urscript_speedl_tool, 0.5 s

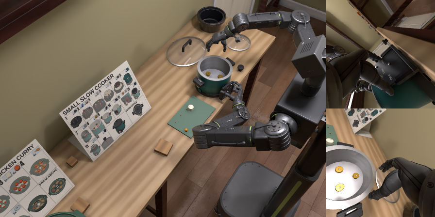R 279 1199 1296, 0 100 0, -99 0 10, 70, tips 13 -2 104, 20 81 105, 6 81 106, -9 34 55, -19 34 49. L 343 1326 1137, -64 -4 77, -77 -1 -64, 81, tips 11 10 103, 19 -85 106, 5 -87 106, -9 -36 47, -18 -35 42. Base. Camera 1399, 0 80 60, 100 0 0

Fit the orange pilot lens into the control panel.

speedl(in_tool([0.000, 0.000, 0.000, 0.00, 0.00, 0.00]), a=5) # right
rq_move(32) # right
set_thumb([0.000, 0.000, 0.000]) # right
set_index([0.000, 0.000, 0.000]) # right
set_middle([0.000, 0.000, 0.000]) # right
set_ring([0.000, 0.000, 0.000]) # right
set_little([0.000, 0.000, 0.000]) # right
speedl(in_tool([-0.068, -0.002, -0.013, -0.12, 0.49, -0.12]), a=5) # left
rq_move(2) # left
set_thumb([0.000, 0.000, 0.000]) # left
set_index([0.000, -0.001, 0.001]) # left
set_middle([0.000, 0.000, 0.000]) # left
set_ring([0.000, 0.001, 0.002]) # left
set_little([0.000, 0.000, 0.000]) # left
set_base([0.000, 0.000, 0.000])
